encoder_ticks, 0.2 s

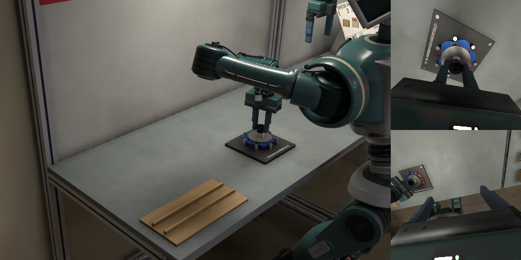R joints 126 52 -91 116 -57 105 -112, 339 -200 331, -1 0 -100, 0 -100 0, 110. L joints 100 28 -111 121 90 -72 -168, 346 75 72, 0 0 -100, 98 19 0, 30. Torso joints 376. Base. Camera -495 1285 818, 61 -65 -46, -72 -69 3
3486,2636,1013,3365,1403,3239,777,110,3185,2372,790,3420,3068,1226,133,30,376,0,0,2048

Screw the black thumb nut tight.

3486,2636,1013,3365,1403,3239,777,110,3185,2372,791,3420,3068,1226,120,1,377,0,0,2048
